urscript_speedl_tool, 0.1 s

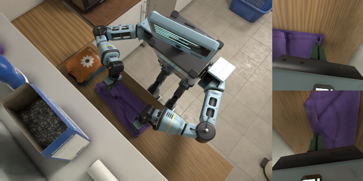R -156 1139 493, -27 92 -28, 70 39 60, 4. L 29 1185 230, -27 92 -28, -71 -39 -59, 3. Base. Camera 2134, 2 92 39, 100 -2 0

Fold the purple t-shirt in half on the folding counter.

speedl(in_tool([0.002, 0.116, 0.048, 0.12, -0.03, 0.01]), a=5) # right
rq_move(251) # right
speedl(in_tool([-0.010, -0.064, 0.018, -0.10, 0.03, 0.01]), a=5) # left
rq_move(255) # left
set_base([0.000, 0.000, 0.00])
